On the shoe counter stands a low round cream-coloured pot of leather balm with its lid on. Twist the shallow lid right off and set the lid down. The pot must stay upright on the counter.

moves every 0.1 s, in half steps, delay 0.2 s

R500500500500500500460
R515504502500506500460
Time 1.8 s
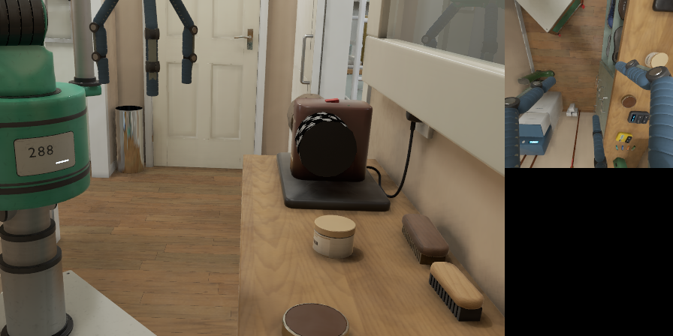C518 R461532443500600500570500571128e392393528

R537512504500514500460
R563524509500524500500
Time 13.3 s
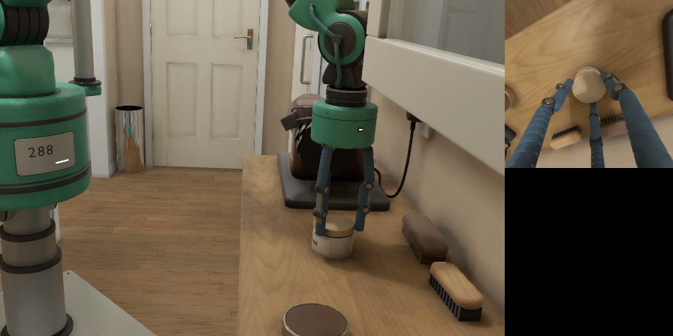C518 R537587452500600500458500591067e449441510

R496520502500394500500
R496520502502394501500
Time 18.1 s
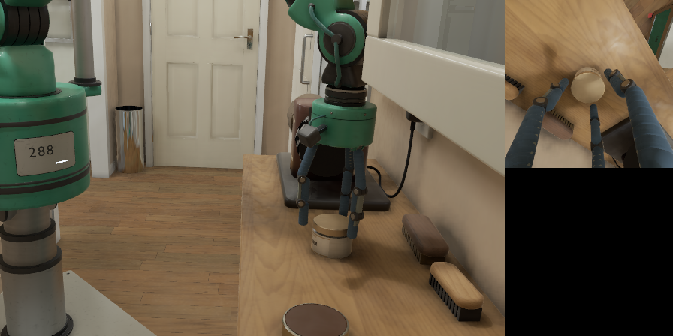C518 R536586453499600501400499500084e449440511

R500500500500500500460
R500500500
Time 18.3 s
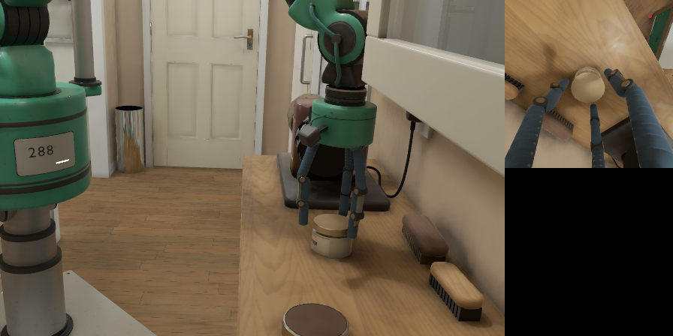C518 R536586453499600501400499499084e449440511

hold
R500498500500500500460
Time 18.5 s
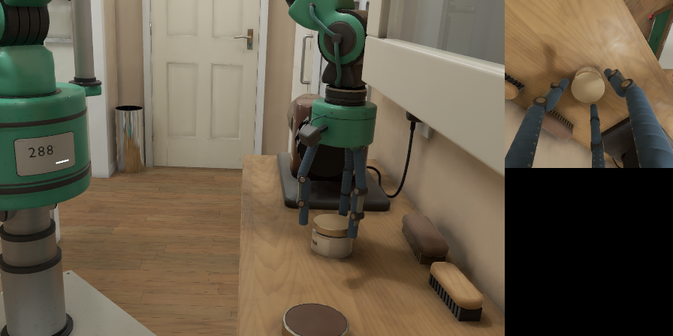C518 R536587453499600500400499500070e449440511

R500500500500500500490
R499506502500500500490
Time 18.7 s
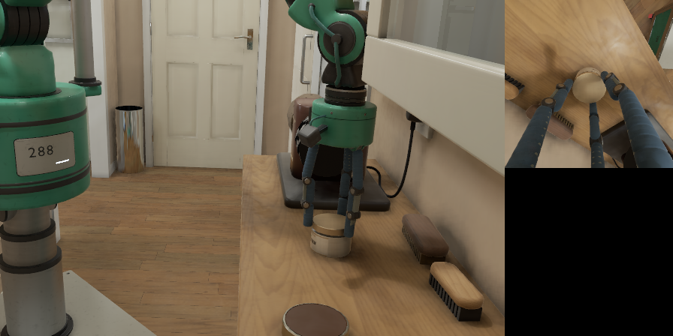C518 R536586453499600500400499500067e449440511

R496516502500502500490
R496518502502518501500
R496518502502540501500
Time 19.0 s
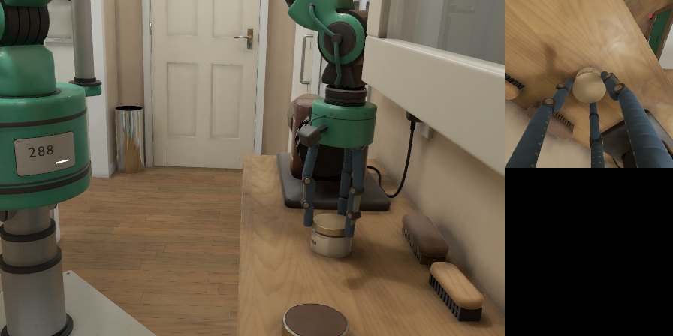C518 R536586453500600500400500500067e449440511

R496518502499554502500
R496518502499556502500
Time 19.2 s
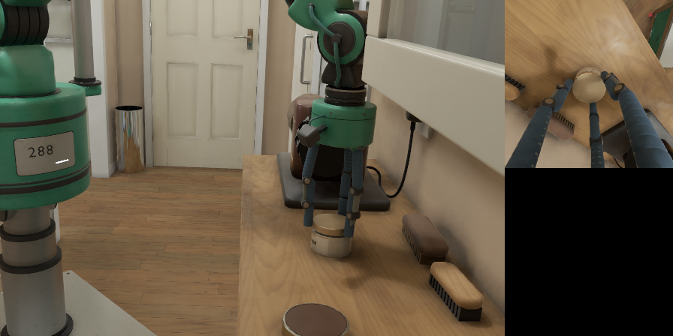C518 R536587453500600501400499508067e449440511

R496518502502520501500
R496518502502470501500
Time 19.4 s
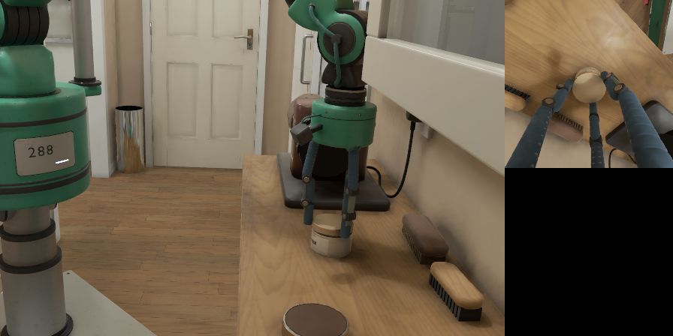C518 R536587453500600500403500523067e449440511

R496518502500436500500
R496518502500422500500
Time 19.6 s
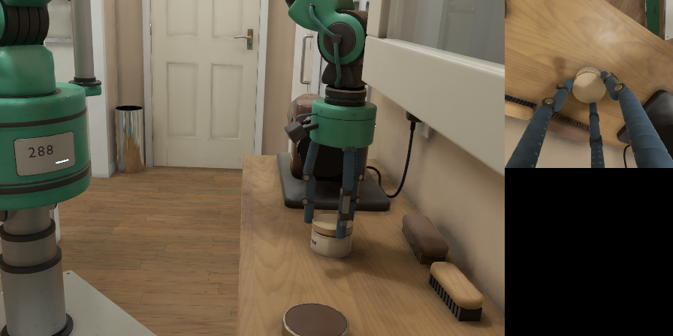C518 R536587453500600501405499530067e449441511

R496518502502418501500
R496518502502418501500
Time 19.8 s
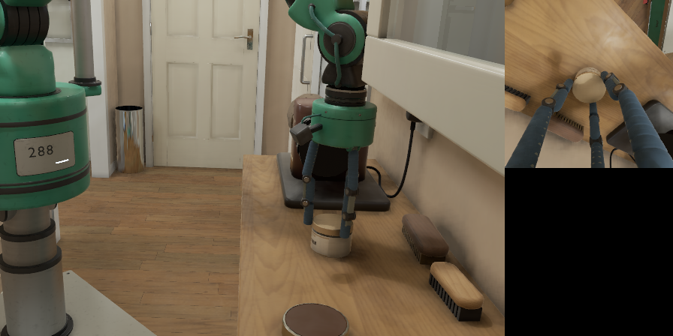C518 R536587453500600500400500505067e449440511

R497508501500432500500
R499498502500448500500
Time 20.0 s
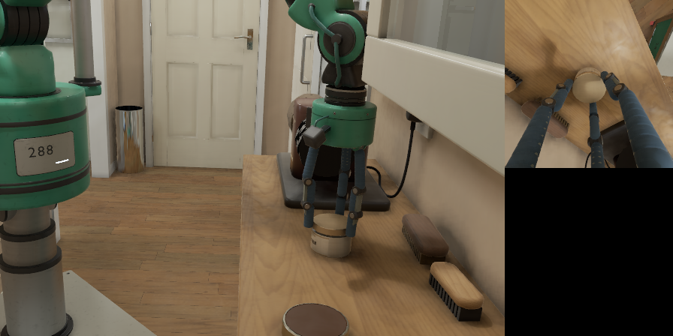C518 R536587453499600500401499483067e449441511

R500486500500466500500
R500474500500478500500
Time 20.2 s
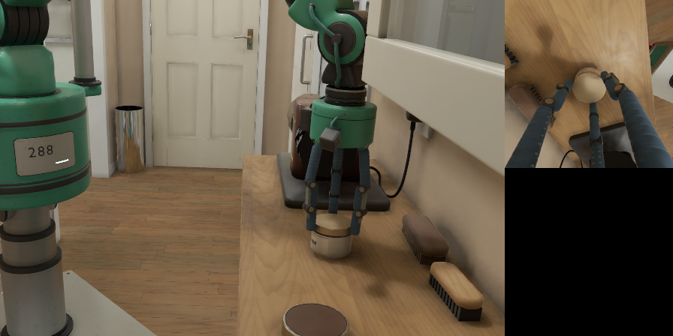C518 R536586453499600500409500459067e449440511

R500468500500486500500
R500474500500492500500
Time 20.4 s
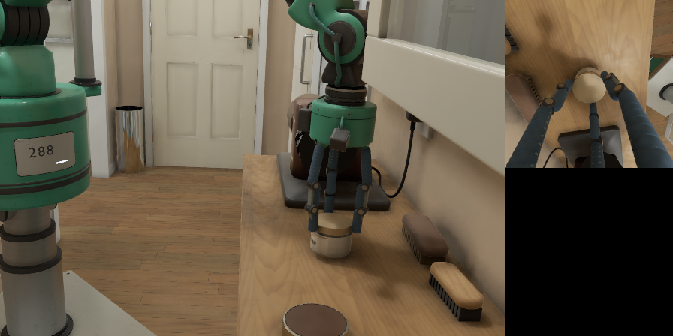C518 R536586453499600500415500447067e448440511

R500484500
R500492500
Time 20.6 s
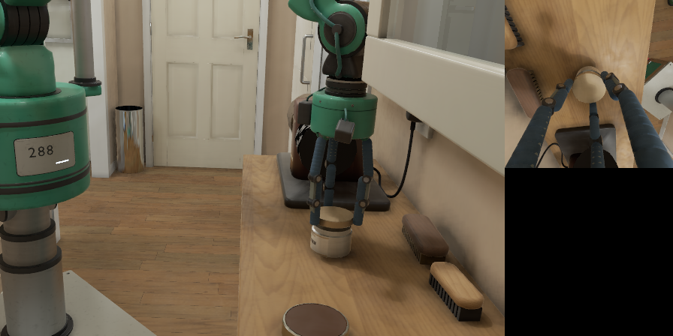C518 R536582453500600500419500442067e448438512

hold
hold
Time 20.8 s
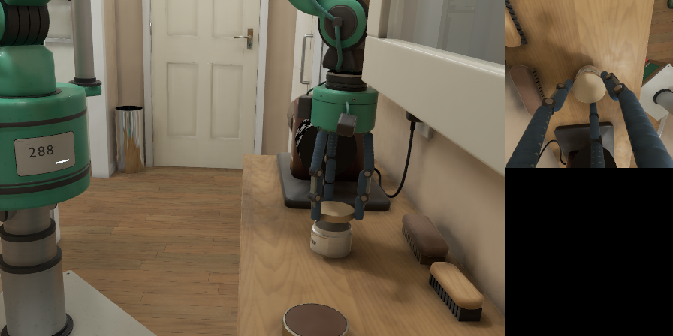C518 R536580453500600500419500441067e447437512

R493498481
R484498457
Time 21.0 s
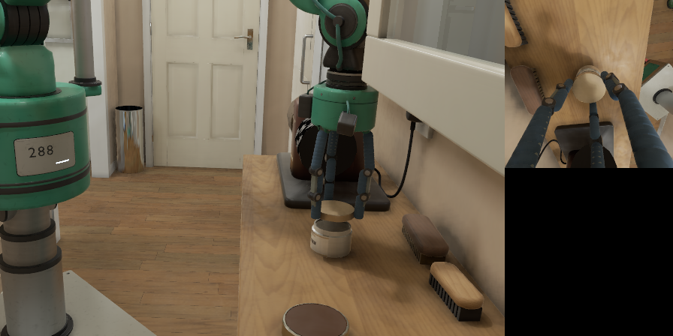C518 R536580453500600500419500441067e447437512

R476498436
R471502425
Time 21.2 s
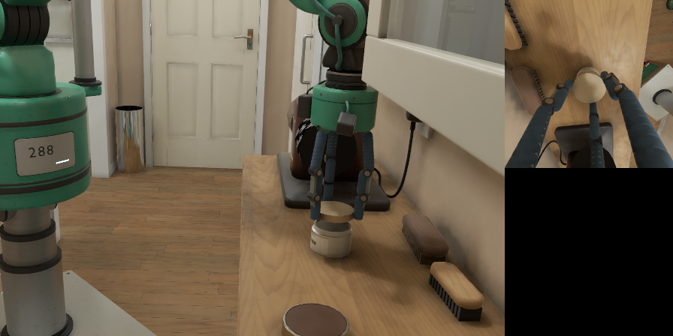C518 R535580449499600500419500441067e446438510

R470516423
R471530425
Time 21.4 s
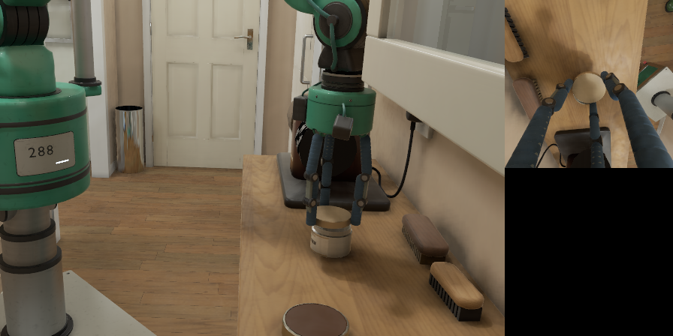C518 R532580441500600500419500441067e445439506

R478544444
R485552463
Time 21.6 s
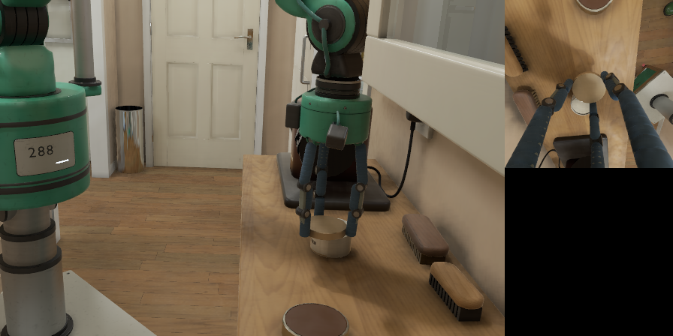C518 R529582435500600501419500441067e445441504

R493552484
R497546493
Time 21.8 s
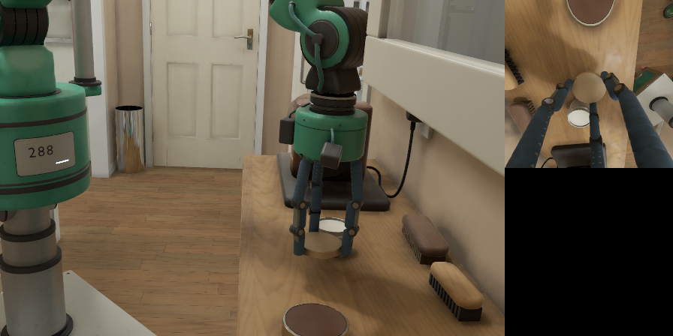C518 R527588429499600501419500441067e445447498

R499532497
R498524499
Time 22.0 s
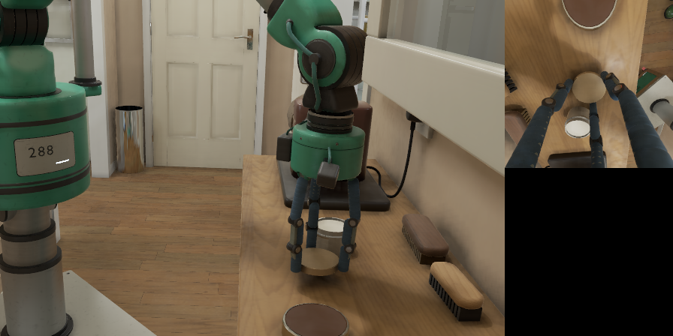C518 R527593428499600501419500441067e445448497

R500514500
hold
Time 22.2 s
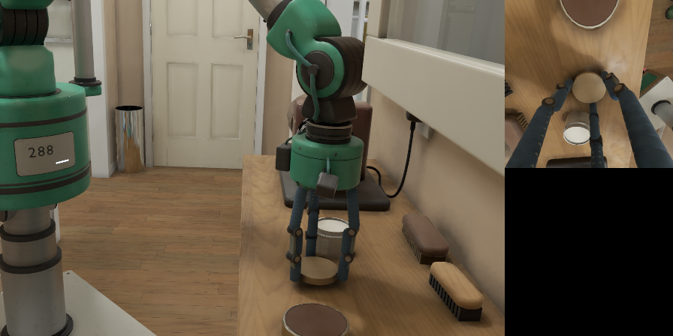C518 R527596428499600500419500441067e446450497

hold
hold
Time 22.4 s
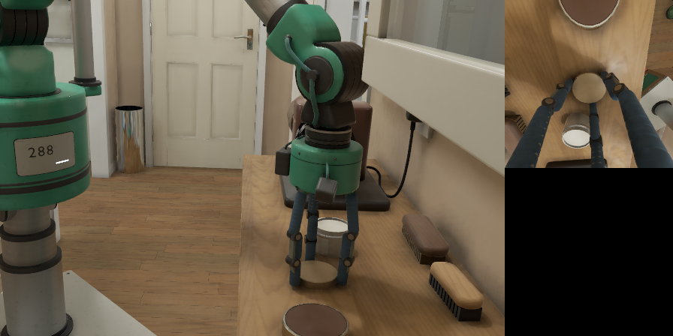C518 R527597428499600500419500441067e446451496

R499500502500500500519
hold
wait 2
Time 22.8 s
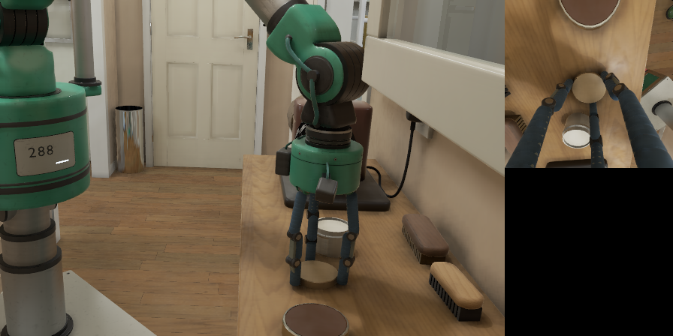C518 R527597428499600500419500441067e446451496

hold
hold
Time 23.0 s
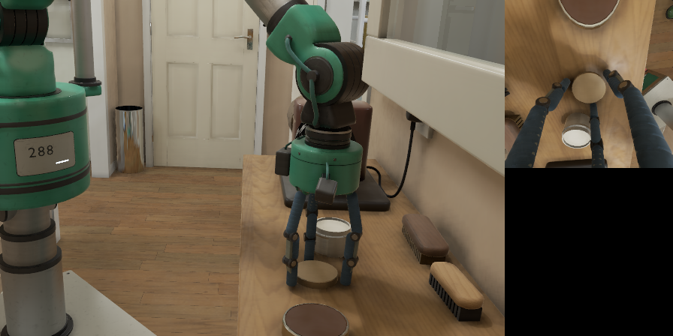C518 R527597428499600500419500441086e446451496

R500488500
R500468500
R497440501
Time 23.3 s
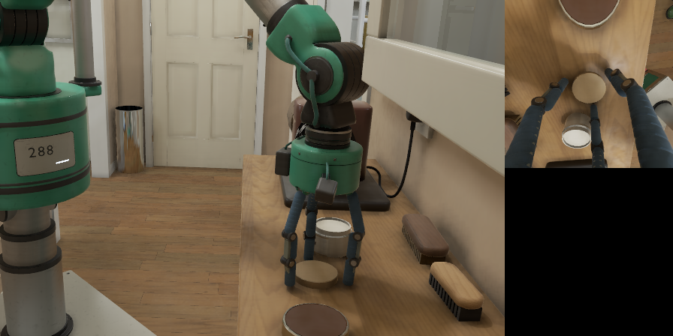C518 R527597428499600500419500441086e446451497

R492420505
R484416514
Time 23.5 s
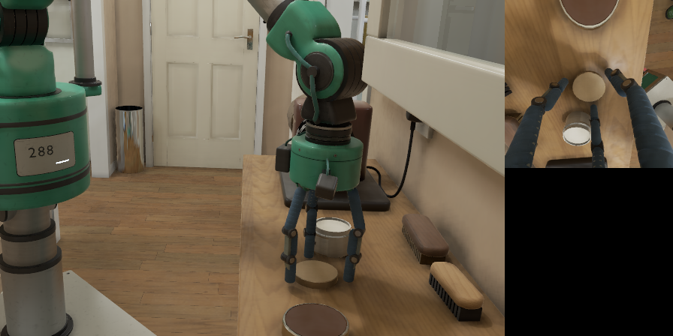C518 R527593428500600500419500441086e445447498

R474424524
R470444526
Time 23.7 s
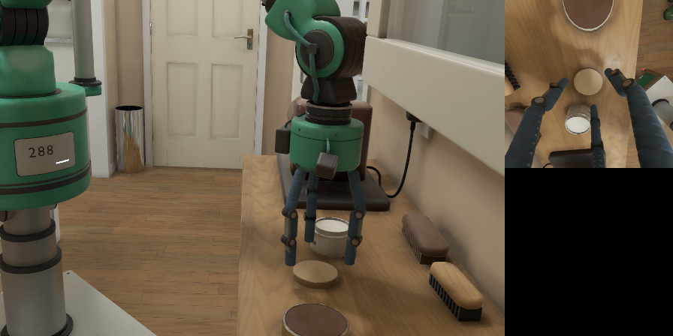C518 R526584429500600500419500441086e442441500

R476464520
R485482512
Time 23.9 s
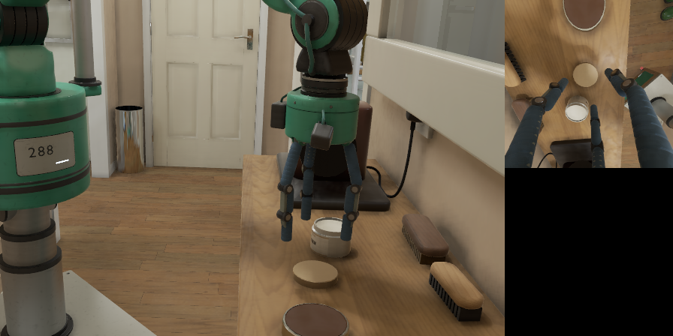C518 R524578431500600500419500441086e440438502

hold
hold
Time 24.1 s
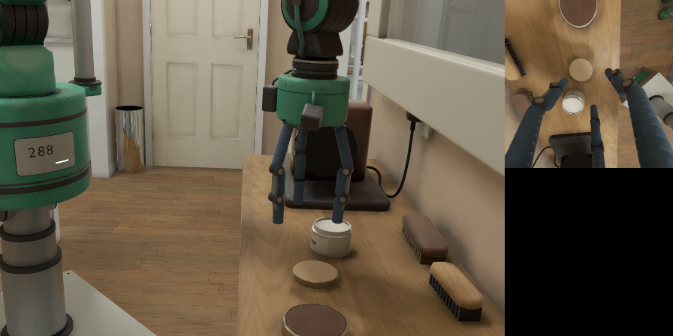C518 R521574433500600500419500441086e438433504

hold
hold
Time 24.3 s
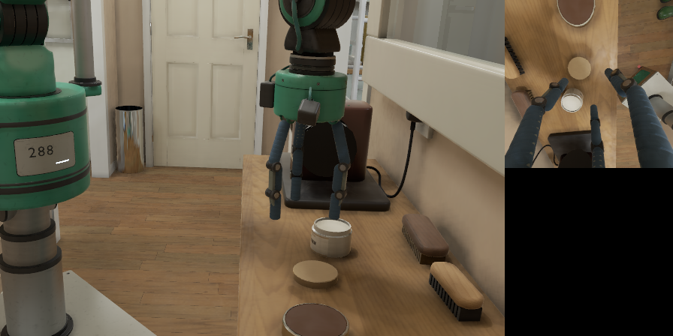C518 R520573434500600500419500441086e437433504

hold
hold
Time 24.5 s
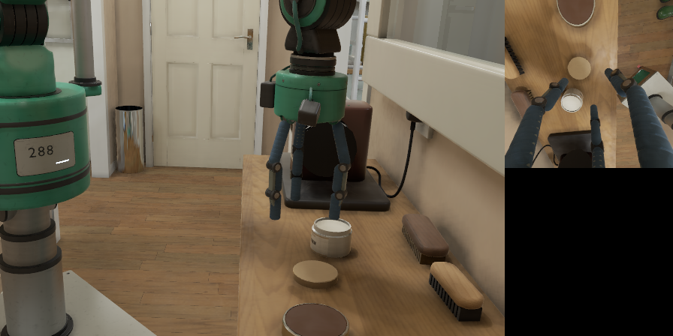C518 R520573434499600500419500441086e437433504

hold
hold
